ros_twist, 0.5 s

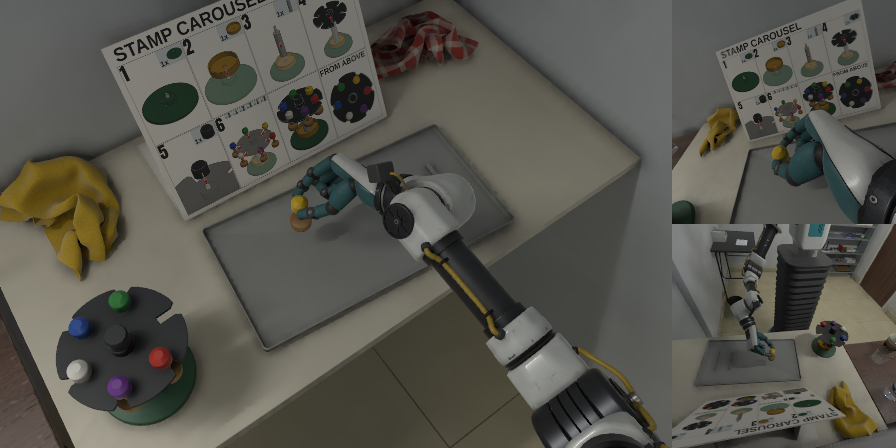R 574 -358 117, 39 71 -59, 88 -48 0, 11, tips 15 28 124, 15 63 125, 6 45 63, -10 42 56, -22 42 51. Base. Camera 166 -60 885, 39 -35 -85, -65 -76 2

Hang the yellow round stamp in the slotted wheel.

twist: {linear: {x: -0.026, y: 0.213, z: 0.043}, angular: {x: 0.01, y: 0.00, z: 0.44}}
gripper: {position: 0.000}
thumb: {thumb_x: 0.000, thumb_y: 0.000, thumb_z: 0.000}
index: {index_x: 0.000, index_y: 0.000, index_z: 0.000}
middle: {middle_x: 0.000, middle_y: 0.000, middle_z: 0.000}
ring: {ring_x: 0.000, ring_y: 0.000, ring_z: 0.000}
little: {little_x: 0.000, little_y: 0.000, little_z: 0.000}
cmd_vel: {linear: {x: 0.000, y: 0.000}, angular: {z: 0.000}}
